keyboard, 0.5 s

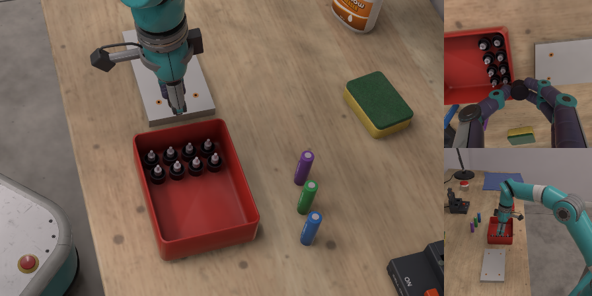R -6 728 579, 13 99 4, -24 -1 97, 14, tips 0 -14 122, 10 14 123, -10 14 123. Camera 832, 6 82 57, 100 -8 0

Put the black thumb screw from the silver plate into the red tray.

> d26 r1 s61 i5 e18 l4 x14
